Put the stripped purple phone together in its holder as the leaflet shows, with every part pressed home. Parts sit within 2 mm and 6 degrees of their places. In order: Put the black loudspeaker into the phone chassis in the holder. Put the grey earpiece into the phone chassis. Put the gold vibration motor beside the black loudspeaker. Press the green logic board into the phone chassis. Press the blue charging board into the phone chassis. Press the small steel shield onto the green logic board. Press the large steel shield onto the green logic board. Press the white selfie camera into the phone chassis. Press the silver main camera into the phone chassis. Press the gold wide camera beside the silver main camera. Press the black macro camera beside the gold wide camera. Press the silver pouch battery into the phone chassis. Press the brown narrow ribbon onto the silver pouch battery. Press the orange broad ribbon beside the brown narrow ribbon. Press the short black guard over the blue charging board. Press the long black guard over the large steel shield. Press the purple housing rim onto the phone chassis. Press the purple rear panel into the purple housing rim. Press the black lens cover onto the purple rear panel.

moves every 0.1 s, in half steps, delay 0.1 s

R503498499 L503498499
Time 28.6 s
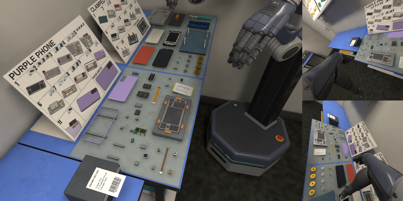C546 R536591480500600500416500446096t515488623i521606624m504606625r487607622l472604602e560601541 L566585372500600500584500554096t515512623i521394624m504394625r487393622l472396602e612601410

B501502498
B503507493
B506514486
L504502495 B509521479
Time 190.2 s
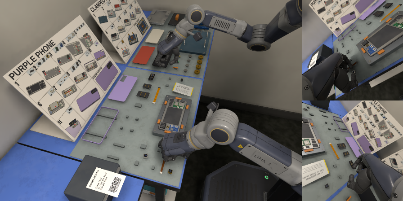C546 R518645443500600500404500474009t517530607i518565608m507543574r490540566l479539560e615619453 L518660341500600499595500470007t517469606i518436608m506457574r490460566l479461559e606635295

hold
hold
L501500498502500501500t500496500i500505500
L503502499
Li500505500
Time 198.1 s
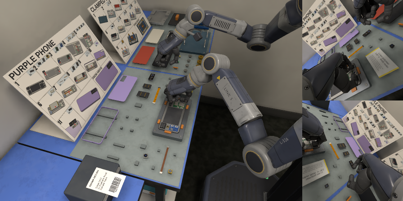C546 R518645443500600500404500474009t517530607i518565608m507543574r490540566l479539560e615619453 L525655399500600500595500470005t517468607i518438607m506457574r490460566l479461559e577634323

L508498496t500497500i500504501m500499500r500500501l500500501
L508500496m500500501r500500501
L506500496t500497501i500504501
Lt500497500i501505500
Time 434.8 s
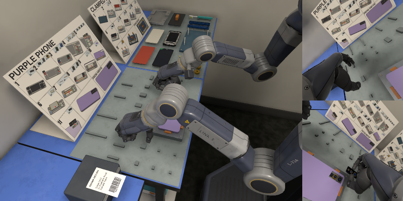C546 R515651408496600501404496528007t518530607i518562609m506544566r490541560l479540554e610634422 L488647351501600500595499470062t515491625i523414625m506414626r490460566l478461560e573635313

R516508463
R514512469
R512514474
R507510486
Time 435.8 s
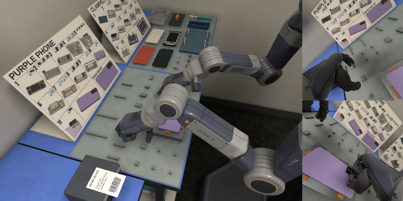C546 R519654398496600501404496528007t518530607i518562609m506544566r490541560l479540554e613636418 L488647351501600500595499470062t515491625i523414625m506414626r490460566l478461560e573635313

R502502501
R502502501
R502502501500498500500
R502502501
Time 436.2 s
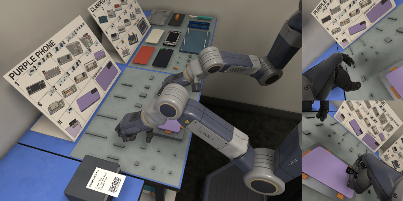C546 R519655398496600501404496527007t518530607i518562609m506544566r490541560l479540554e613636418 L488647351501600500595499470062t515491625i523415625m506414626r490460566l478461560e573635313

R502502501
R502502501
hold
hold
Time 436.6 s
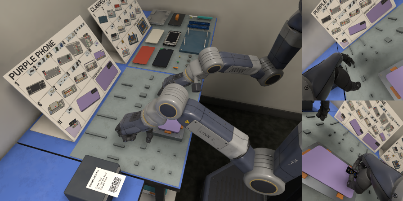C546 R519656398496600501404496527007t518530607i518562609m506544566r490541560l479540554e614636418 L488647351501600500595499470062t515491625i523415625m506414626r490460566l478461560e573635313

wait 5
R503500499t499502499i501495497r500501499l500500499
R503500499500498500500
hold
hold
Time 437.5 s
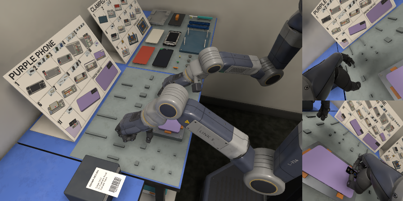C546 R519656398497600501403497526007t518530607i518562609m506544566r490542559l479540553e614636418 L488647351501600500595499470062t515491625i523414625m506414626r490460566l478461560e573635313

hold
R503500499
R503502499
R503504499
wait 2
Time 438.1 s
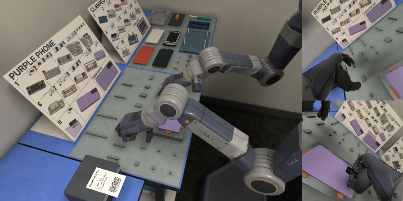C546 R519656398496600501403496526007t518531607i518562608m506544566r490542559l479540553e614636417 L488647351501600500595499470062t515491625i523414625m506414626r490460566l478461560e573635313

hold
R502506501
hold
R503504499
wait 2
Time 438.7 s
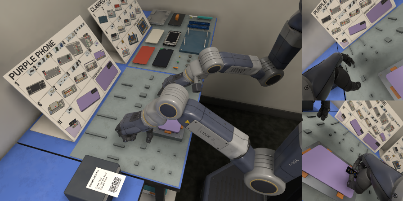C546 R519656398496600501403496526007t518531607i518562608m506544566r490542559l479540553e614636417 L488647351501600500595499470062t515491625i523415625m506414626r490460566l478461560e573635313

R503502499
R503500499t499501499i500496498
Rt500501500i500498500
R502498501t500499500i500501500
Rt500498500i500502500
R502500501500500500500t500496501i500504500
Rt500495500i500505500
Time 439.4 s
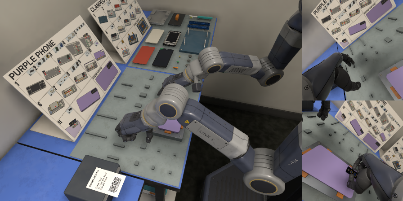C546 R519656398497600501403497526009t518530607i518563608m506544566r490542559l479540553e614636418 L488647351501600500595499470062t515491625i523415625m506414626r490460566l478461560e573635313

Rt499493502i499506500m500500504r500499503l500500502
Rt499494501m500500506r500498503
Rt499495500m500500506r500498504
R503500499t499496499m500500504r500499503l500500502
